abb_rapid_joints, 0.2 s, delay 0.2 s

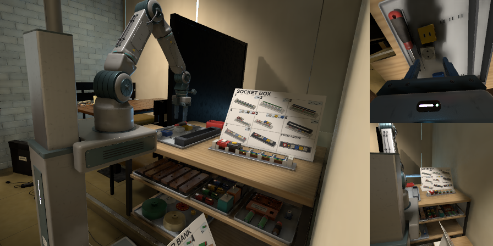R joints -19 30 -15 117 14 35 2, 502 56 86, 0 0 -100, -12 -99 0, 58. Torso joints 597. Base. Camera -367 -729 323, 74 64 -22, 66 -75 5
MoveAbsJ [-19.3,30.2,-14.8,116.9,13.5,34.5,1.8], vmax, fine, tool0;
g_MoveTo 58.3;
Set_torso [597.0];
Set_base [0.0,0.0,0.0];

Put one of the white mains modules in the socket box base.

MoveAbsJ [-18.6,33.8,-12.6,116.7,13.7,30.8,1.3], vmax, fine, tool0;
Set_torso [598.0];
